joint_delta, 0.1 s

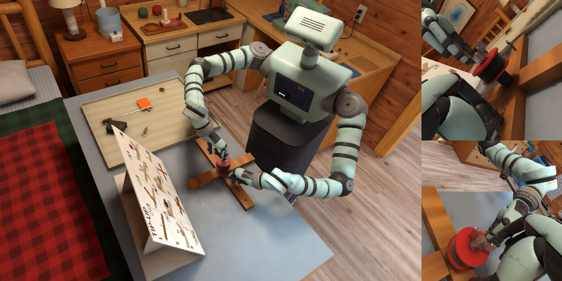R joints 97 41 -69 69 145 -85 -30, 568 -23 103, -1 0 -100, -16 99 0, 29, tips 13 12 104, 14 72 106, 6 36 62. L joints 54 37 -24 91 107 -77 -16, 565 72 29, 9 -33 -94, -25 91 -35, 0, tips 18 -37 67, 14 -42 105, 5 -36 63. Torso joints 179. Base. Camera 1104 385 913, -52 -43 -74, -69 72 7

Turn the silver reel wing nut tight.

R496533498531505502499499t500501500i499497500m500500500 L497497495494492499496500t500500500i501508497m500500500 T498 B500500500
